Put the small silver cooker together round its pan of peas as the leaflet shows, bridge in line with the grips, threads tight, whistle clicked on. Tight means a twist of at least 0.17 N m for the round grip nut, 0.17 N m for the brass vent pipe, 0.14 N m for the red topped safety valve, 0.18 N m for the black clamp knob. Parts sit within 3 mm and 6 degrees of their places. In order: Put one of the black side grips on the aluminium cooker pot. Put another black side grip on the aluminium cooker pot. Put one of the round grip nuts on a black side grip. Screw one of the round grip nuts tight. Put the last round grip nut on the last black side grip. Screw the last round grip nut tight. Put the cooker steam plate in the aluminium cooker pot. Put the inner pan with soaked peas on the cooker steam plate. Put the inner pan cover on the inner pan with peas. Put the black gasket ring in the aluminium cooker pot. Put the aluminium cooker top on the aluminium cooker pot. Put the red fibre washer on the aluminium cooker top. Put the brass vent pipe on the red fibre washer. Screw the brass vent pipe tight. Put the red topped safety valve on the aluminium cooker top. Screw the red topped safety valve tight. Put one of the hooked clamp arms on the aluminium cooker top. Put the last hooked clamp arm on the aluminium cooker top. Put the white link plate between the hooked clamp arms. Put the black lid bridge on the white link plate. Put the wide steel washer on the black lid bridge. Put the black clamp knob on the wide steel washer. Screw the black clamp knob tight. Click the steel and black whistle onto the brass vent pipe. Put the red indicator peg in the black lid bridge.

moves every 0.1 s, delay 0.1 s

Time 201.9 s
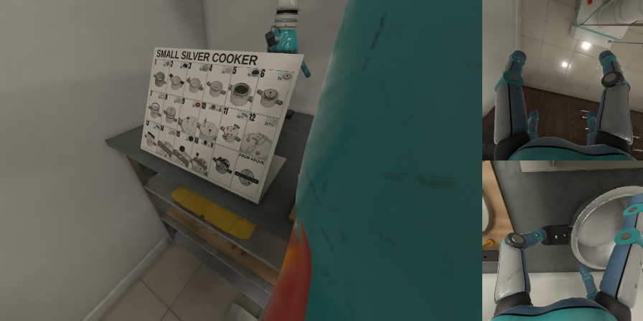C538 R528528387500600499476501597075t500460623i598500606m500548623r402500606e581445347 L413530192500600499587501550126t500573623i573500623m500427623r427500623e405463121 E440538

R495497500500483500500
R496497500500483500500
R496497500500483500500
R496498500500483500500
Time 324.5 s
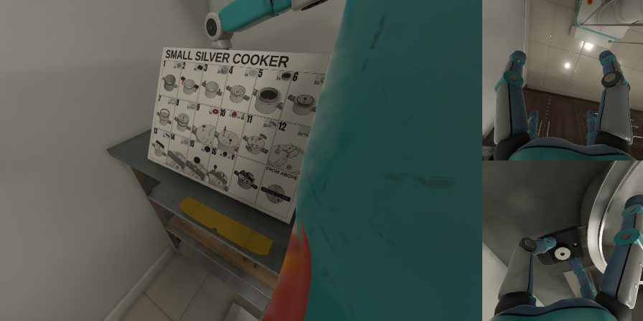C538 R481551409501600501492501400032t500477623i596500608m500523623r406500610e532479360 L412533191500600499586501550126t500573623i573500623m500427623r427500623e404466120 E440538

hold
Rt500505500m500495500
Rt500504500m500495500
Rt500504500m500495500
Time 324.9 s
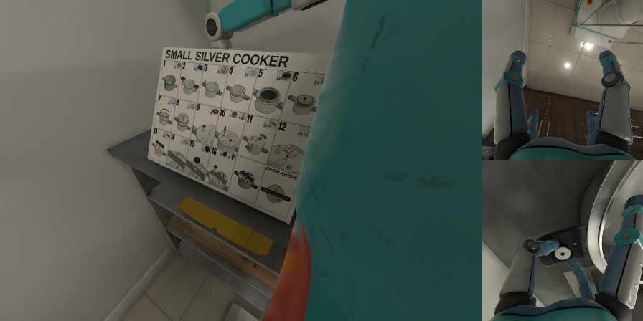C538 R481551409501600501492501400023t500483623i596500608m500519623r406500610e532479360 L412533191500600499586501550126t500573623i573500623m500427623r427500623e404466120 E440538

Rt500499500m500495500
Rt500503499m500496499
Rt500509496i497500503m500488494r500500499
Rt500515492i495500504m500481488r502500502
Rt500516491i495500504m500479487r505500504
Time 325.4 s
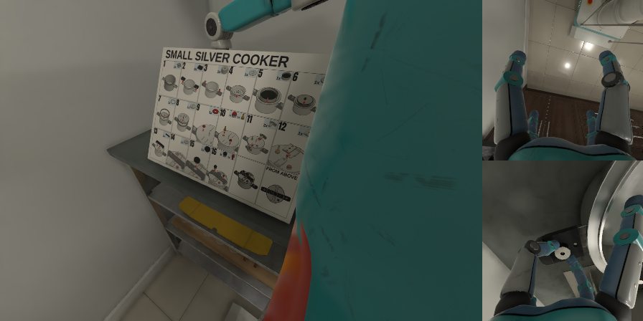C538 R481551409501600501492501400018t500485623i595500610m500515623r408500612e532479360 L412533191500600499586501550126t500573623i573500623m500427623r427500623e404466120 E440538

R501498500500508500500t500516491i495500504m500478487r505500504
R501498499500522500500i495500504r505500504
R501498499500532500500i495500504r504500503
R501498499500535500500i494500504r503500502e500497499
